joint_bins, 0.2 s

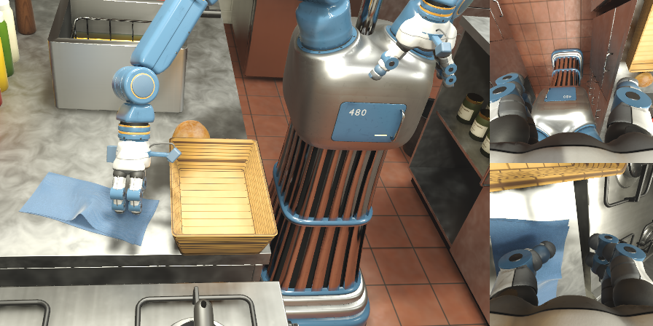R joints 47 53 -1 61 20 32 -55, 532 -607 84, 50 -1 -87, 85 -20 49, 41, tips 0 -32 116, 15 31 118, -16 31 118. L joints -49 39 -18 84 -6 69 126, 440 -78 338, 0 0 -100, 0 -100 0, 115, tips 0 72 116, 15 -71 117, -15 -71 117. Torso joints 319. Camera 1312 -578 825, -76 17 -63, 12 98 12

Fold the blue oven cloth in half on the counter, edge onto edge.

128 128 128 129 128 128 128 91 128 128 128 128 128 128 128 128 128 128 128 128 128 128 128 128 255 128 128 128 128 128 128 128 128 128 128
